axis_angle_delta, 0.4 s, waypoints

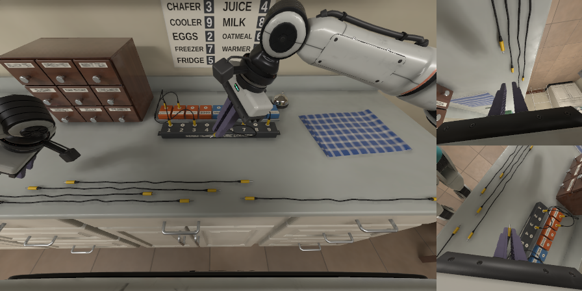R 457 -3 147, 14 36 -92, 88 39 28, 9. L 368 534 85, -1 71 -71, -100 -1 0, 17. Base. Head 0 50. Camera 147 0 450, 64 0 -77, 0 -100 0

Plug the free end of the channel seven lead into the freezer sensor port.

right position: 5.4 -9.6 2.5; rotation: -0.65 -0.53 0.54 26.1; gripper: 0.0
left position: 0.0 0.0 0.0
base: 0.0 0.0 0.0
